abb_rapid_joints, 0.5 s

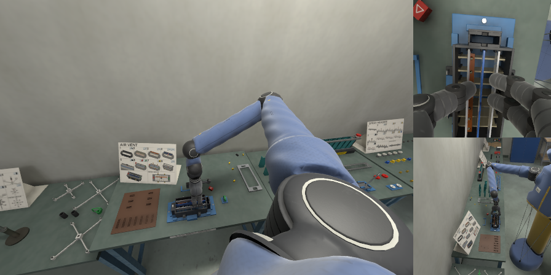R joints 86 58 -116 129 -67 -17 8, 495 -305 96, -4 4 -100, -86 51 5, 16, tips 0 -20 177, 15 19 178, -15 19 178. Torso joints 902. Base. Camera 122 -65 877, 61 -52 -60, -65 -76 0
MoveAbsJ [86.3,58.0,-115.6,129.0,-67.2,-16.7,8.4], vmax, fine, tool0;
g_MoveTo 16.1;
Set_thumb [0.0,-19.8,177.1];
Set_index [15.2,18.8,178.3];
Set_middle [-15.2,18.7,178.2];
Set_torso [901.8];
Set_base [0.0,0.0,0.0];

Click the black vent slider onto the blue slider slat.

MoveAbsJ [88.7,57.2,-116.6,131.5,-69.1,-18.8,12.0], vmax, fine, tool0;
g_MoveTo 12.5;
Set_thumb [0.0,-17.8,176.7];
Set_index [15.2,16.7,177.8];
Set_middle [-15.2,16.7,177.9];
Set_torso [900.5];
